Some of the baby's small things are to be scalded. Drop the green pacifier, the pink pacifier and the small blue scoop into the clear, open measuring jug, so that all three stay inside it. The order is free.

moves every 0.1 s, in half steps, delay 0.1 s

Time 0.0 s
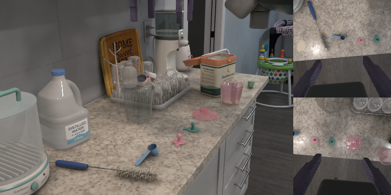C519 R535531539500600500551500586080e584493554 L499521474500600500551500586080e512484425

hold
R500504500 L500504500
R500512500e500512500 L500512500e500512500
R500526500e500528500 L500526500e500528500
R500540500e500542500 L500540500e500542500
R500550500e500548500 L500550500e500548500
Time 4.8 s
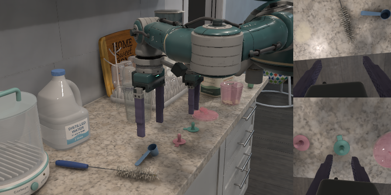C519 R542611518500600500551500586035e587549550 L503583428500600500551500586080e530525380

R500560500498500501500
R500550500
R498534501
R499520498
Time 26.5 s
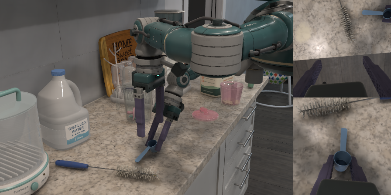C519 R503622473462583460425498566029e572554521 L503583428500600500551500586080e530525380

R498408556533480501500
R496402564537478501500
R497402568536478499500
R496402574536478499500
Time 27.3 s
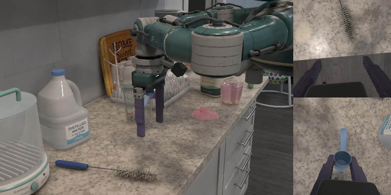C519 R501584500468594494410472533029e567528533 L503583428500600500551500586080e530525380

R492442596536478499500
R491452602537478501500e514458520
R490462607537478501500e515466521
R490470610536480502500e516488526
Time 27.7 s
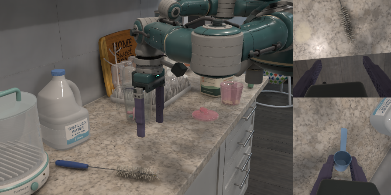C519 R500573519467594512407466511029e569519536 L503583428500600500551500586080e530525380

R490482607533480501500e514502527
R493490598530482501500
R493496573523488501500
R495498548514492500500
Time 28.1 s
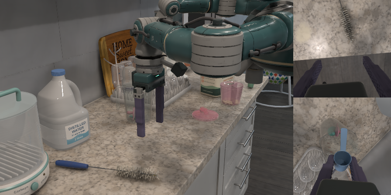C519 R498569539464589528407465491029e572517541 L503583428500600500551500586080e530525380

R496500522507496500500
hold
hold
R497518502
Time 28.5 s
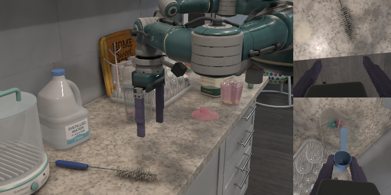C519 R498569543464588531407466487029e572517543 L503583428500600500551500586080e530525380

R489538505
R481566508
R478578511
R479580512
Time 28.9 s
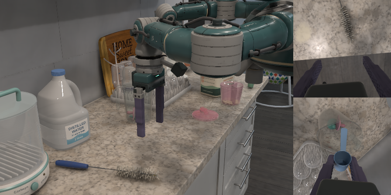C519 R495578545464588531407466487029e571521541 L503583428500600500551500586080e530525380

R481568508
R486548505
R491530504
R495514503
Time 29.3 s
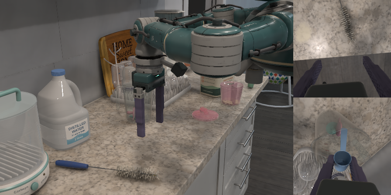C519 R492590546464588531407466487029e569529536 L503583428500600500551500586080e530525380

R498506501
hold
hold
hold
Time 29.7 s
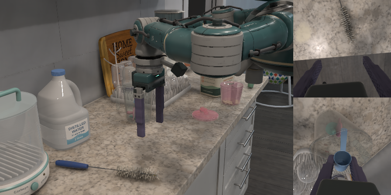C519 R492591547464588531407466487029e568530535 L503583428500600500551500586080e530525380

R500500500500500500514
R500500500500500500513
hold
hold
hold
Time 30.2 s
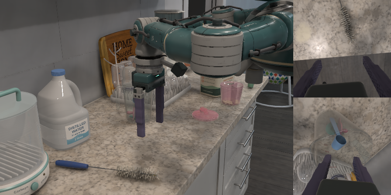C519 R492592547464588531407466487042e568530535 L503583428500600500551500586080e530525380

hold
R502490499
R505476497
R514452495
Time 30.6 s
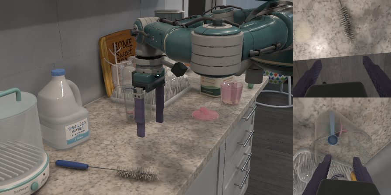C519 R492591547464588531407466487042e568530535 L503583428500600500551500586080e530525380

R523430494
R536414499e527446549 Le499500498
R550410509e539444555
R561422523e546460558
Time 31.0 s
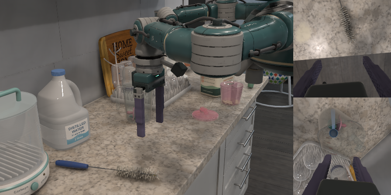C519 R497576546463588531407465487042e572523542 L503583428500600500551500586080e530525380

R562440532e552478556
R555458532e544490545
R540476525e535494532
R523488515
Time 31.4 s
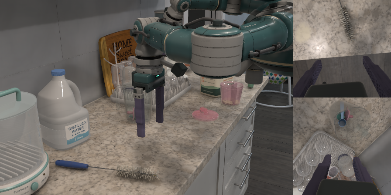C519 R509565551463588531407465487042e581517553 L503583428500600500551500586080e530525380

R510496507
R504500502
hold
hold
